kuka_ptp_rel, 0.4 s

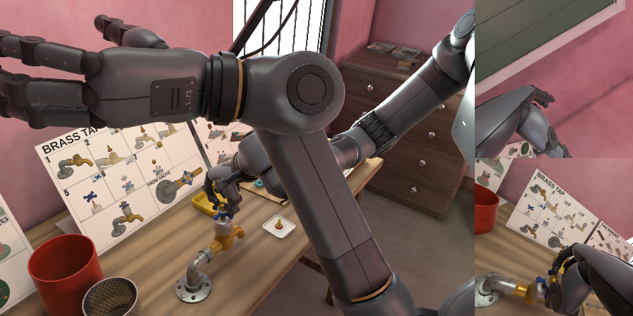R joints 27 15 -47 97 -7 -106 92, 549 -81 170, 0 1 -100, 72 -69 0, 5, tips 18 30 107, 25 59 109, 6 44 72, -13 40 64. L joints 26 13 -8 123 -33 -60 128, 622 244 625, 93 -33 17, -33 -94 -2, 96, tips 17 13 122, 29 -106 123, 6 -107 125, -18 -107 121. Torso joints 783. Base. Camera 408 544 721, 14 -82 -55, -98 -17 0

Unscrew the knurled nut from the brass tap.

R: PTP_REL {A1 -2.79, A2 16.31, A3 -0.79, A4 12.29, A5 14.37, A6 25.81, A7 -30.36}
R: GRIP(0.0)
R: SET_thumb({thumb_x -0.6, thumb_y 2.0, thumb_z -0.7})
R: SET_index({index_x 0.0, index_y -2.9, index_z -0.6})
R: SET_middle({middle_x 0.0, middle_y 0.1, middle_z -4.3})
R: SET_ring({ring_x -0.1, ring_y 0.1, ring_z -4.3})
L: PTP_REL {A1 -0.12, A2 -0.01, A3 0.00, A4 -0.09, A5 -0.06, A6 0.16, A7 0.10}
